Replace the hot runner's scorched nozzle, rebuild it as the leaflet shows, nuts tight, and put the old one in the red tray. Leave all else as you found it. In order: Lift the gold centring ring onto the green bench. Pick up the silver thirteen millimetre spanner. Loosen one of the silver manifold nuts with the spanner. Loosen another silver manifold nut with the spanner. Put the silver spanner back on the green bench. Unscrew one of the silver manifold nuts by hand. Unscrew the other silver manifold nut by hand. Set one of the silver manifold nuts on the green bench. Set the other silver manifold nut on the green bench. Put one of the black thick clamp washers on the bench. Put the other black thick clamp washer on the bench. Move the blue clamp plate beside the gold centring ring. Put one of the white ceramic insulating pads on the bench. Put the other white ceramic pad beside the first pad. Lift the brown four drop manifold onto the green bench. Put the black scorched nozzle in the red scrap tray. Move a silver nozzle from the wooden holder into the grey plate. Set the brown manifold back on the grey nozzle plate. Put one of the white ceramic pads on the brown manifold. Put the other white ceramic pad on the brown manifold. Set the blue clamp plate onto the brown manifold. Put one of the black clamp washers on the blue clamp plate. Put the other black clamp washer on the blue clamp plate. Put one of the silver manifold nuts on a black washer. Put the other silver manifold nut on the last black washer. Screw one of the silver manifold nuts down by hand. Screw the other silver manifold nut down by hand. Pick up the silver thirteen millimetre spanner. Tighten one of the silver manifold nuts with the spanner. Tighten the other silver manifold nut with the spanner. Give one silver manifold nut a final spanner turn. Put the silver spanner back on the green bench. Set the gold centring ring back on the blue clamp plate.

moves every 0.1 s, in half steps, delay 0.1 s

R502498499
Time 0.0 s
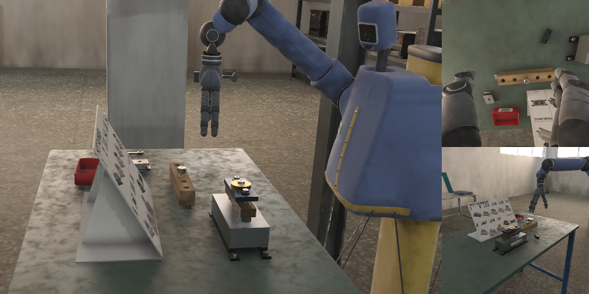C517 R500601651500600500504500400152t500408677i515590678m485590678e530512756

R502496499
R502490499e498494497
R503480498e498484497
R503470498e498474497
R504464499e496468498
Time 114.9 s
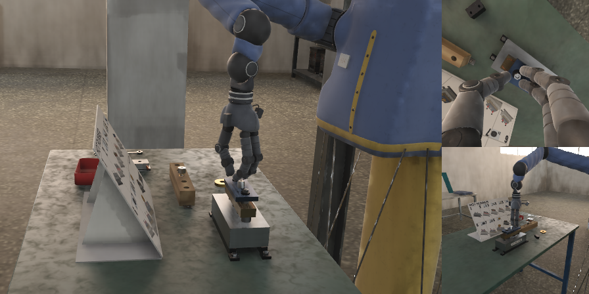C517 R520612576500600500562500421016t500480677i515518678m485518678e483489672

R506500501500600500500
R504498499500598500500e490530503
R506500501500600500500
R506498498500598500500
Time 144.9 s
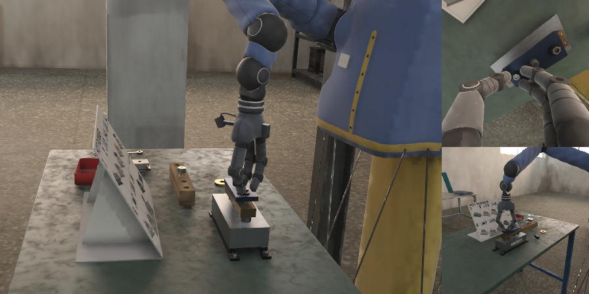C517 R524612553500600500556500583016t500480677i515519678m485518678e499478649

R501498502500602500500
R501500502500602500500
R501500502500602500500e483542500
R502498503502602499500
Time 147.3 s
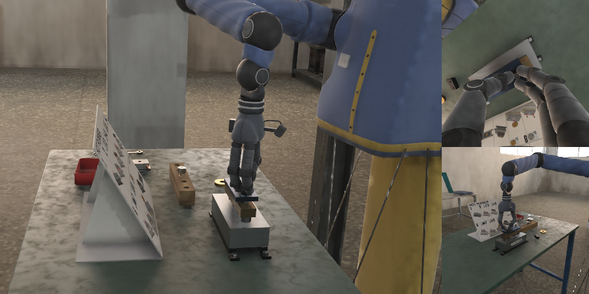C517 R525613554500600500467500406001t500487676i515511678m485509677e488505653

R500498500500400500500t500506498i500494498m500498499e510468497
R500498500500400500500t500506498m500497499
R500498500501398502500t500507497i500492497
R502498499500398500500t500507497m500496498e514466495
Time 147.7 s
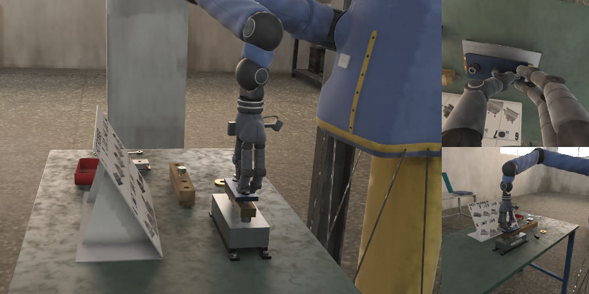C517 R524613554501600500538500408000t500488676i515512678m485508677e490498653

R502498499500396500500t500508497
R502498499500396500500
R502498499500396500500e520462490
R503498500500398500500
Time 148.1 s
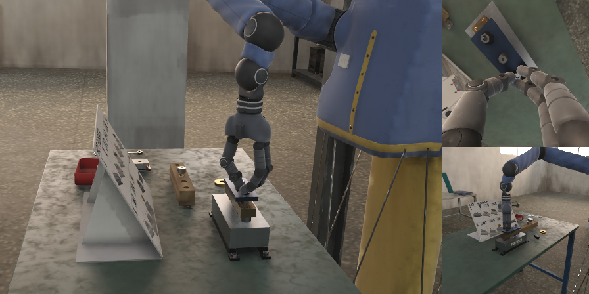C517 R524613554501600500591500459000t500489676i515512679m485508677e493491652

R504498499500396503500
R504500499500396503500e524462489
R503498500500396500500
R504498502500396500500
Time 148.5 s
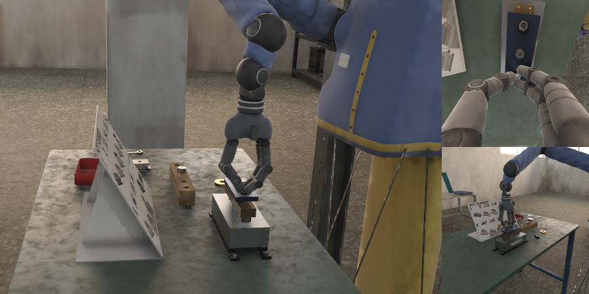C517 R524613553500600500594500533000t500489676i515512679m485507676e498481650

R504500502501396502500e530460487
R504498502501394502500i500491496m500499500
R504500502501392502500
R502500503500390500500e538458487
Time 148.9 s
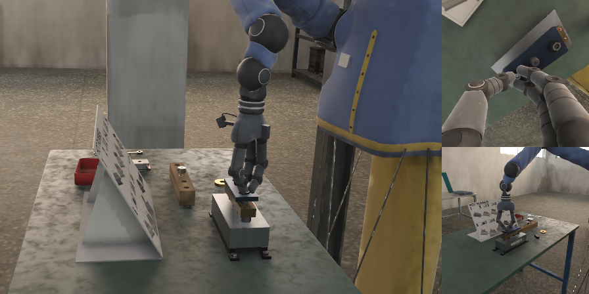C517 R525612553500600500545500589000t500489676i515512679m485506676e504472647

R501498504500390500500
R501498504501390502500
R501500504500392503500
R501500504498394501500e542462486
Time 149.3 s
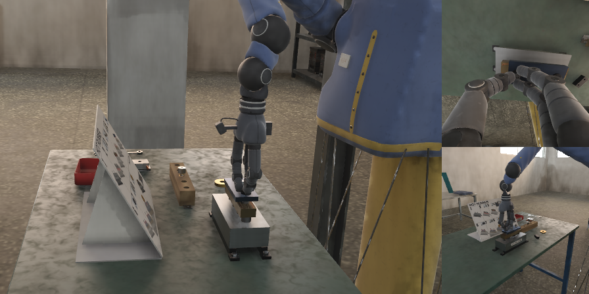C517 R525612553500600501467499594000t500489676i515511679m485506676e513463644

R498500504500392500500
R498500504500392500500
R498500504500392500500
R498500504498396501500t500508496m500501501
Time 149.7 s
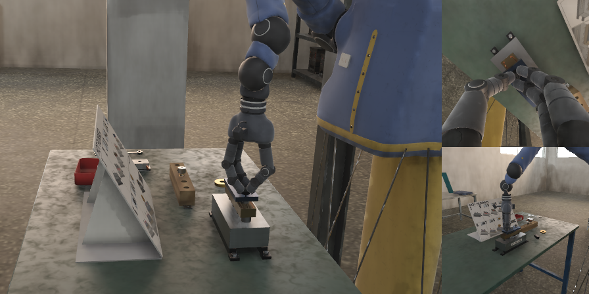C517 R526612553500600500410500543000t500488676i515511678m485506676e522455641

R498500501498404501500e523488490
R498500501500410500500t500508497i500493497e514494495
R498498501500438500500t500503499i500497499e505500496
R498498501500472500500t500499500i500501500m500500499e493506500
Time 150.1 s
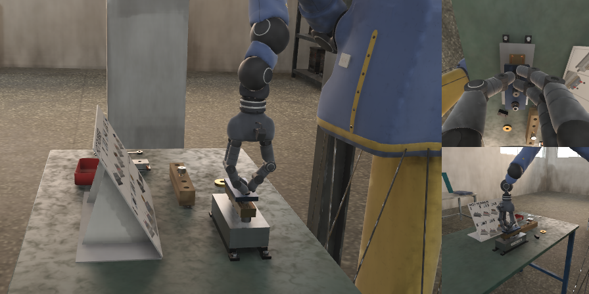C517 R525612554500600500403500476000t500488676i515511678m485506676e529450639

Rt500498500i500502500m500502500
Rt500498500i500504500m500504500
Rt500497500i500505500m500505500
Rt500495500i500506500m500508501
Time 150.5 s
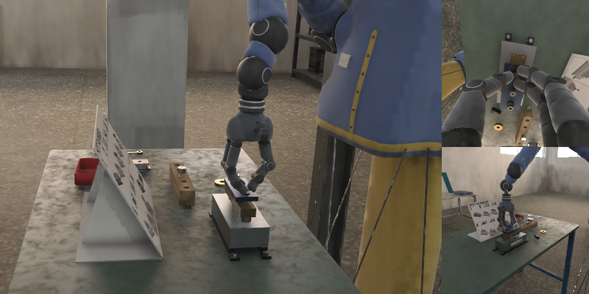C517 R525612554501600500404501470004t500484677i515513678m485508676e528450639

Rt500494500m500508501
Rt500497500m500507502
R503498500498514501500m500504501
R502496499498552501500t500501500
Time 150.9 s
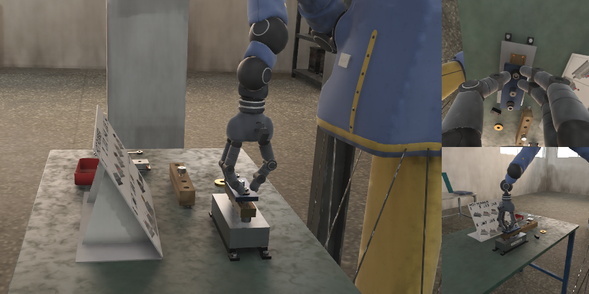C517 R525612554500600500404501471015t500479677i515518678m485516677e528450639

R502496499500590500500
R502498499500606500500m500501500
R502500499500608500500
R502498499500610500500
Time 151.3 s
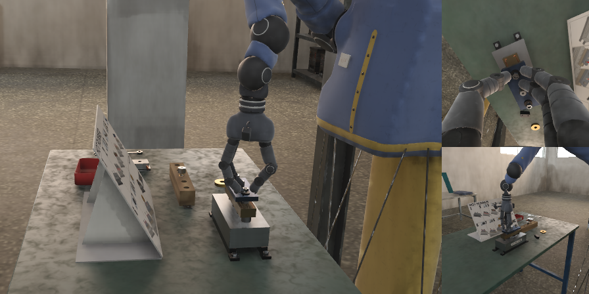C517 R525612554500600500406500534016t500480677i515519678m485518678e520456642

R503498498500608500500
R502498499500606500500e460544510
R502498499500608500500
R499498498500608500500
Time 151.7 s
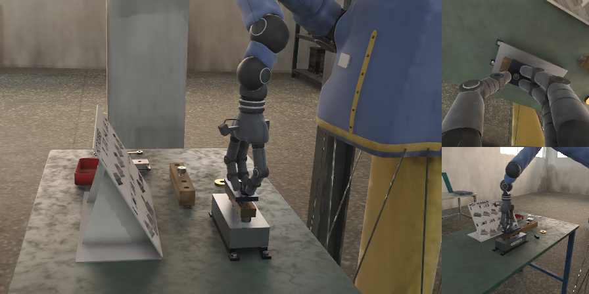C517 R525612553500600500458500591016t500480677i515519678m485518678e510465646

R500500500500608500500
R500500500500608500500e469546506
R501498502500608500500
R501498502501606502500
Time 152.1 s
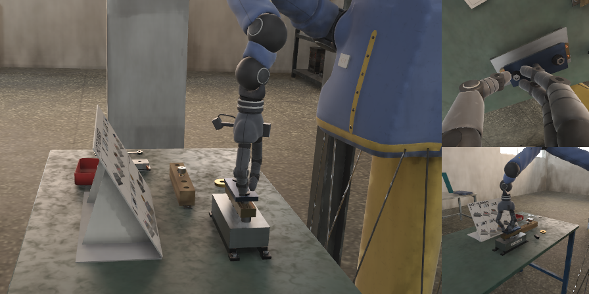C517 R524612553500600499535500593016t500480677i515519678m485518678e502474649

R501500502502604499500
R501498502500604500500e475546504
R501498502500604500500
R504498502500604500500
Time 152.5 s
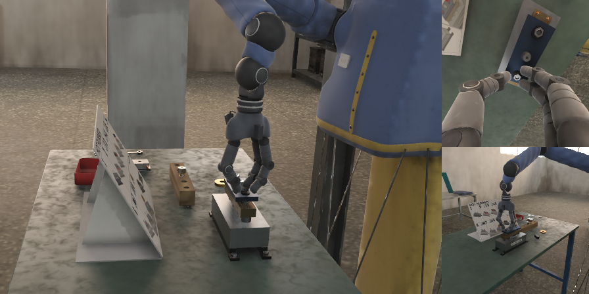C517 R524612554500600500590500543016t500480677i515519678m485518678e496483651

R502500503502604499500e482542503
R502500503502602499500
R504498502501602502500
R504498502501602502500
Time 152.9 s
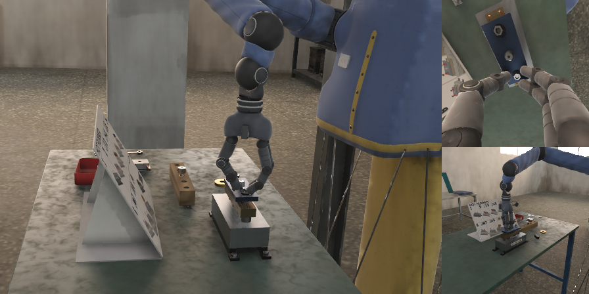C517 R524612554501600500595499470016t500480677i515519678m485518678e492492652

R503498500500604500500e487538502
R504500502500604500500
R504500502500598500500
R506498501500596500500e492536499
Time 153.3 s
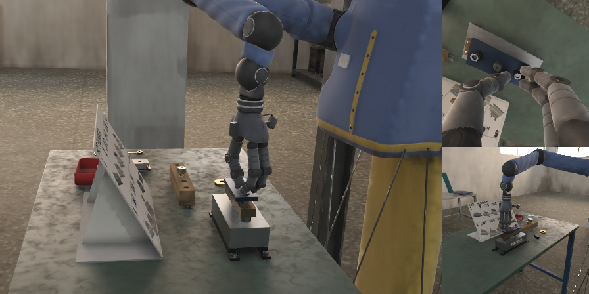C517 R524612554500600500556500417016t500480677i515519678m485518678e489500653

R504498499500592500500
R504498499500592500500e502502496
R504500499500590500500e505488496
R504498499500588500500t500502500i500498500m500499500
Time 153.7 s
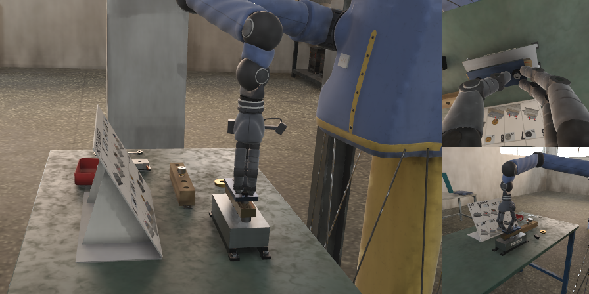C517 R524612554500600500483500401016t500480677i515519678m485518678e488504653

R504498499500566500500t500505500i500495500m500495500
Rt500505500i500495500
R503500500500506500500t500505500i500494500m500495500
Rt500505500i500494500m500495500
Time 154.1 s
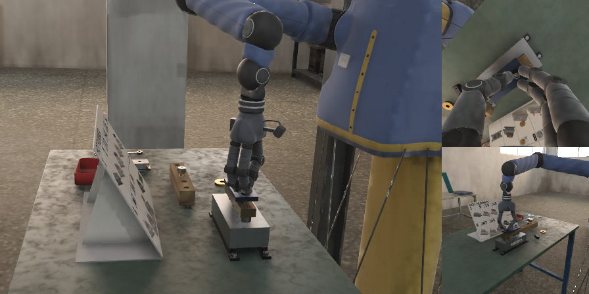C517 R525612554500600500448500414007t500485677i515514678m485514678e488506653

R503498500t500500499i500494500m500495500
R502498499500498500500t500499500i500500499m500495500
R500498500500472500500t500502500i500498499m500500499e503488500
R500498500500432500500t500506498i500495498m500499499
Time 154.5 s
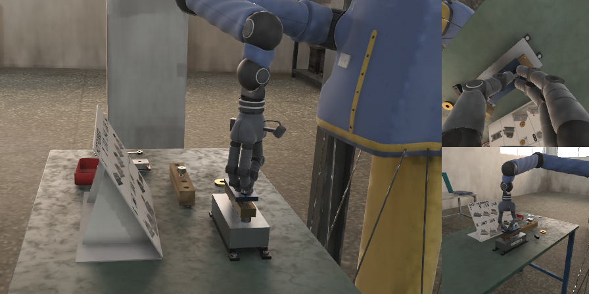C517 R525613554501600500450500413003t500485677i515511678m485509678e487506653

R500496500500408500500t500509496i500492497m500497498
R500496500498402501500t500510496i500492497m500495498e509470498
R500498500498400501500
R500498500501398502500
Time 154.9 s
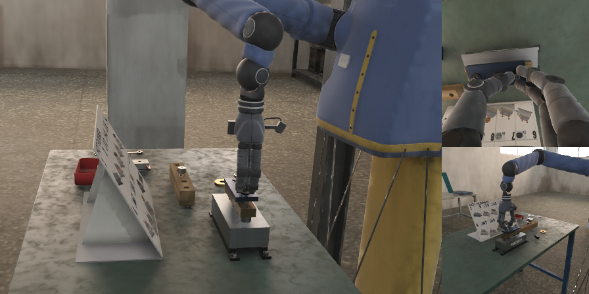C517 R524613554500600500514500401000t500488676i515511679m485509677e489500653

R500498500501398502500e517464490
R502498499500396500500
R502498499500398500500
R502498499501398502500e522462489
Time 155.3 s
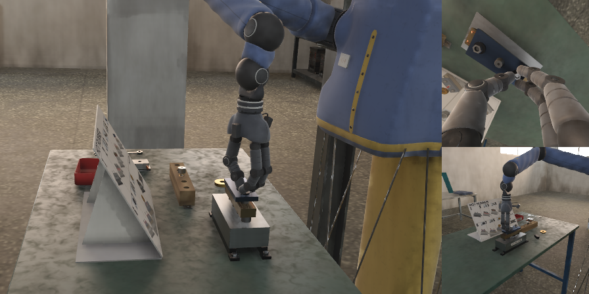C517 R524613554500600500577499437000t500488676i515512679m485509677e492492652

R502498499501396502500
R502498499501394502500
R503498500500396500500e526460491
R503498500500398500500
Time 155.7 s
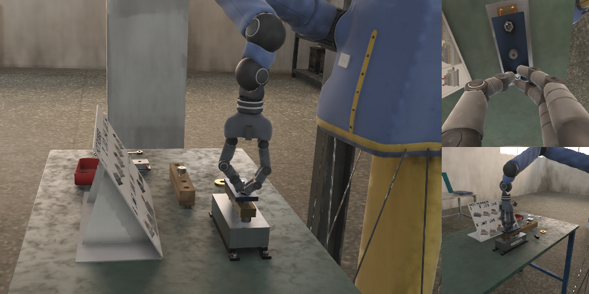C517 R524613553500600500600500507000t500488676i515512679m485510677e496484650

R503498500501396502500
R503498500501394502500e532458486
R503498500500392500500
R504498502500392500500
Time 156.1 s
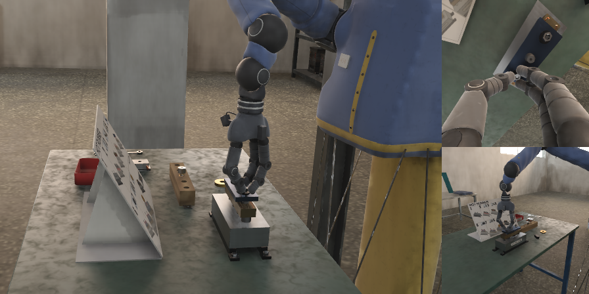C517 R524613553500600500567500574000t500488676i515511679m485511678e503474648

R504498502498392501500e538458487
R504498502498390501500
R504498502498390501500
R502498503500392500500
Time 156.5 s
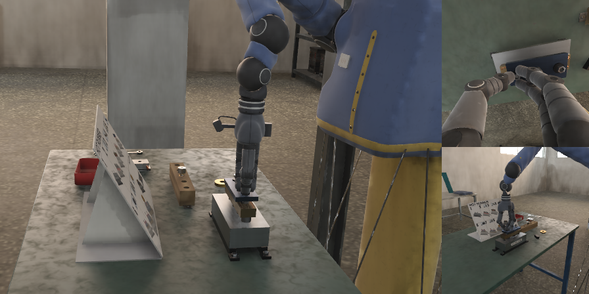C517 R525613553500600500495500600000t500488676i515510678m485511678e511465645

R502498503501392502500e547462482
R502498503498394501500
R502498503498392501500
R501498504500392500500e550468480
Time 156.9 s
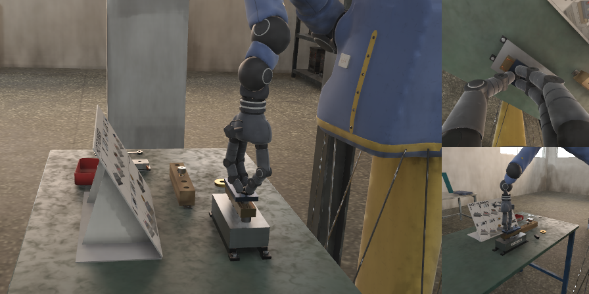C517 R525612553500600500425500567000t500487677i515509678m485511678e520456642

R501498504500392500500
R501498504500398500500e523488490
R499500506500406500500e500502500
R498500504500424500500t500505498i500497499m500496499e485510504
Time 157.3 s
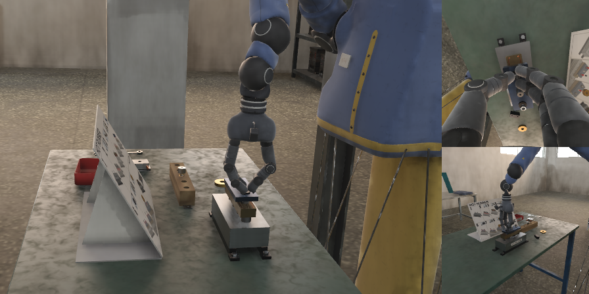C517 R526612553500600500400500497000t500487677i515509678m485511678e529450639

R500498503500460500500t500501500i500499500m500499500
R498498501500488500500t500499500i500501500m500502500
Rt500498500i500502500m500504500
R501500502t500497499i500504500m500505500
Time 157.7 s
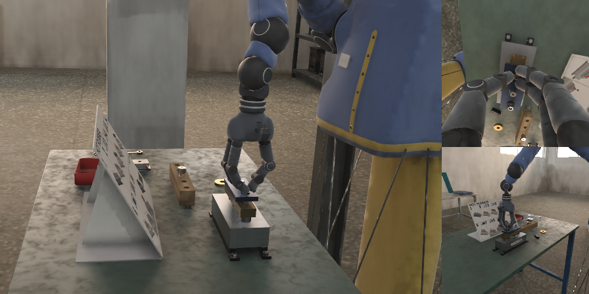C517 R525612554500600500405500470003t500485677i515509678m485511678e528451639

Rt500495499i500508500m500507500
Rt500495499i500507500m500505500
Rt500497500
Ri500503500
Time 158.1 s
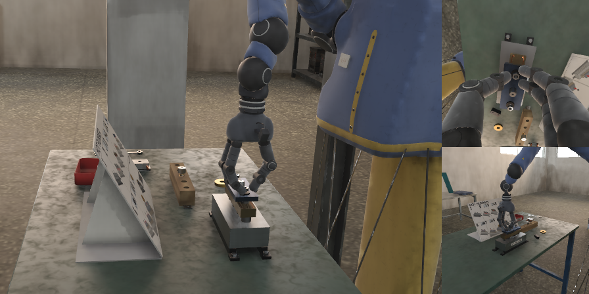C517 R525613554500600500404500471015t500480676i515516678m485518678e528451639

Rt500501500
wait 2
R502496499500542500500
R502494499500586500500
R502496499500604500500
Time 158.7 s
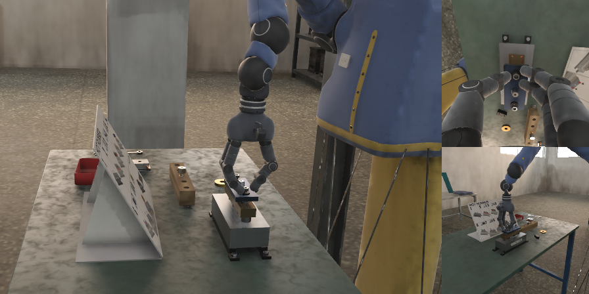C517 R525612554500600500400500490016t500480676i515518678m485518678e526452640

R502498499500606500500
R502498499500604500500
R502498499500604500500
R502498499500604500500e460542510
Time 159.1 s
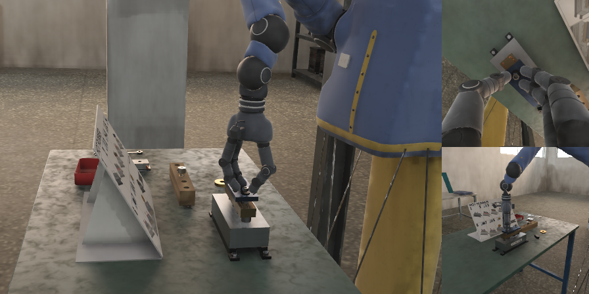C517 R525612553500600500422500563016t500480676i515519678m485518678e515460644

R502500499500604500500
R500498500501604502500
R500498500501604502500
R500498500500604500500
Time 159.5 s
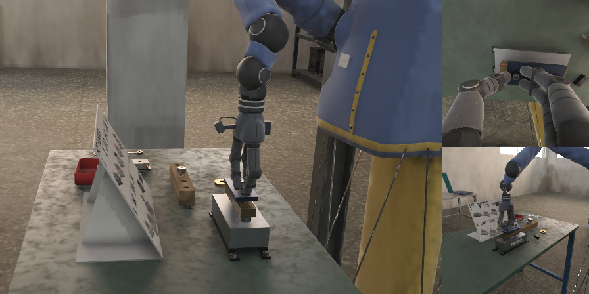C517 R524612553500600500487500599016t500480676i515519678m485518678e507468647

R500500500500606500500e468546507
R501500502500604500500
R503498500501604502500
R501498502500606500500e475546507
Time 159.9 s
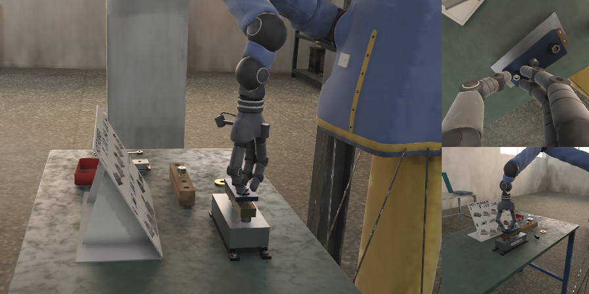C517 R524612553500600500560500580016t500480676i515519678m485518678e500478649

R501498502500606500500
R502500503500604500500
R501500502500596500500t500503500i500496500m500496500
R501500502500562500500t500504500i500495500m500495500
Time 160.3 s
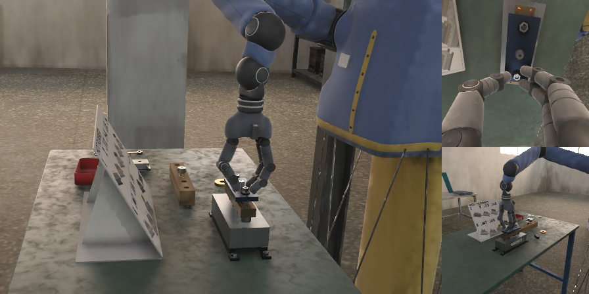C517 R524612554500600500599500517016t500480676i515518678m485518678e494487651

Rt500504500i500495500
R504500499503504500500t500504500i500495500m500495500
R504498499t500504500i500495500m500495500
Rt500504500i500495500m500495500
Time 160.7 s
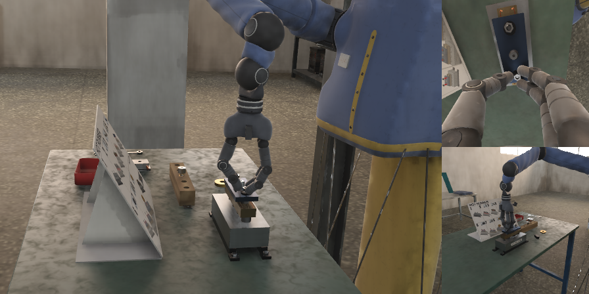C517 R524612554500600501600500498005t500485676i515512678m485513678e493491652

Rt500499500i500495500m500498500
Rt500502499i500499499m500498499
Rt500505497i500498498m500496497
Rt500508497i500498498m500494497
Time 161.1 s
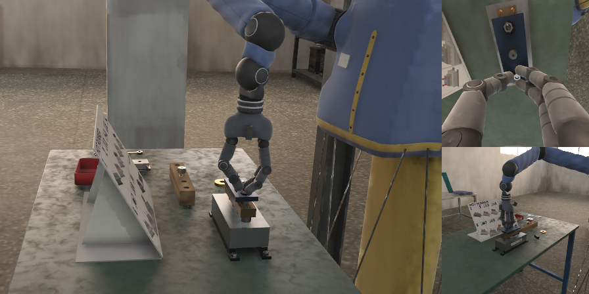C517 R524612554500600501600500498002t500486677i515509678m485511679e493491651

R503498500498492501500e501494502
R503498500498456501500t500505498e509480498
R504498499500418500500
R503498498500400500500
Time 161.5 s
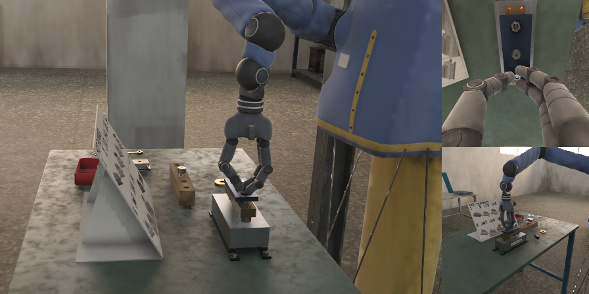C517 R524612554500600500598500519000t500488676i515509677m485511678e494488651

R503498498500396500500t500506498i500496499e524460489
R504498499501394502500
R504498499501394502500t500507497i500495498m500493497
R504498499500394500500
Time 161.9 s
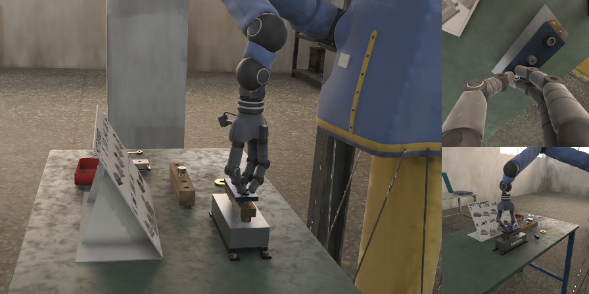C517 R524612553500600500566500575000t500487676i515508677m485511678e499480649

R504498502500396500500e528460491
R504498502498396501500
R504498502498394501500
R504498502500396500500e534460489
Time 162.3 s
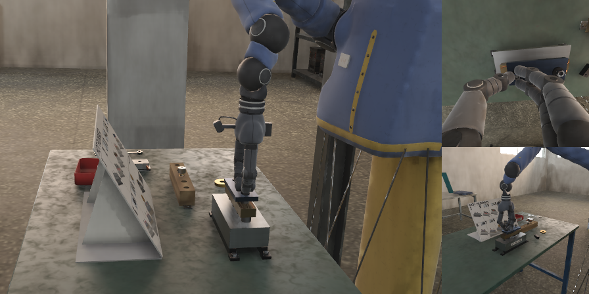C517 R525612553500600500485500599000t500487676i515507677m485511678e505471647

R502498503500396500500
R502498503500394500500
R502498503500394500500
R502498503500394500500
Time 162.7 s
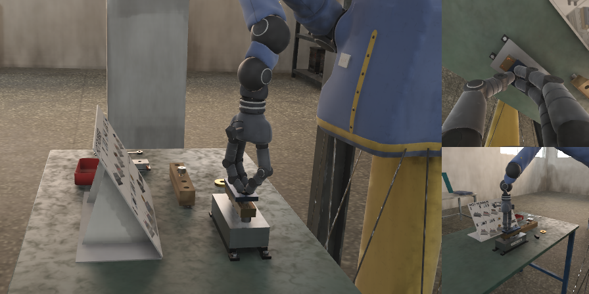C517 R525612553500600500427500568000t500487676i515507676m485510678e513462644

R501498504500394500500e546464485
R501498504500396500500
R501498504500402500500i500498499m500494498
R500498503500438500500t500504499i500501500m500497499
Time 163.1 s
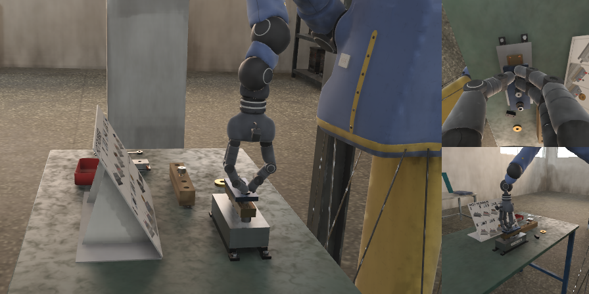C517 R525612553500600500400500498000t500487676i515507676m485510678e524454641

Rt500498500i500507501m500503500
Rt500493500i500511501m500507500
Rt500493500i500511501m500508500
R501498502t500494501i500506501
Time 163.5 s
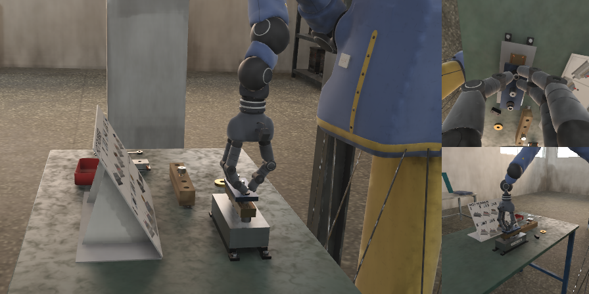C517 R525613554500600500404500471009t500483676i515515677m485515678e527451639

Rt500498501
hold
Rt500501500
hold
hold
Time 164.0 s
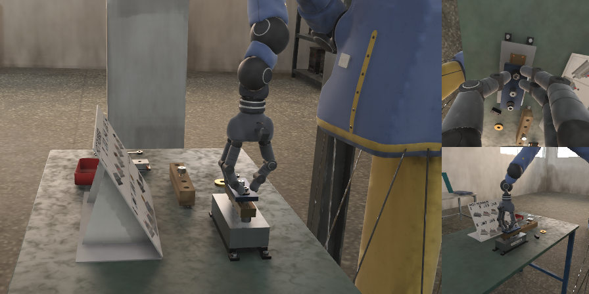C517 R525612554500600500404500471016t500480677i515519678m485519678e527451640

R503488500
R503478500e487500512
R501472502e479502518
R501476502e479504516
R503486500
